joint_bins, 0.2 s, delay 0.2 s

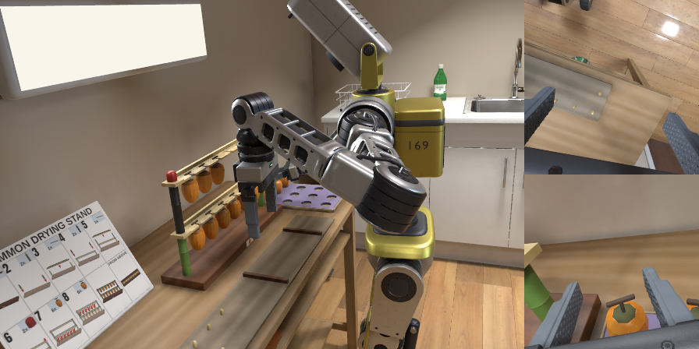R joints 31 77 -79 76 -109 -36 13, 488 -504 901, 96 15 -24, 15 -99 0, 62. L joints 106 107 -78 134 -74 113 -151, 220 400 1132, 0 0 -100, 0 100 0, 110. Torso joints 485. Base. Camera -46 1175 1489, 30 -90 -31, -95 -29 -9

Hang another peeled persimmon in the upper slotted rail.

128 128 128 128 128 128 128 143 128 128 128 128 128 128 128 255 128 128 128 128
